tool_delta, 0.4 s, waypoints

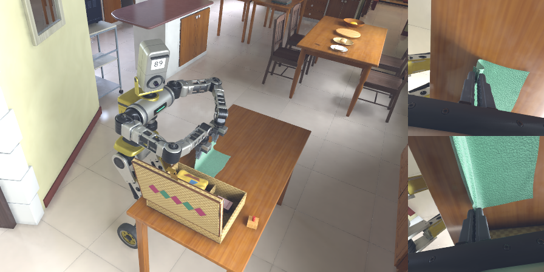R 60 1194 1391, -12 99 6, 86 13 -49, 3. L 161 1197 1565, -12 99 6, 86 13 -49, 7. Base. Camera 1287, 5 60 80, 100 -8 0

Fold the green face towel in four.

R499536509507500500501 L500537508507501500499
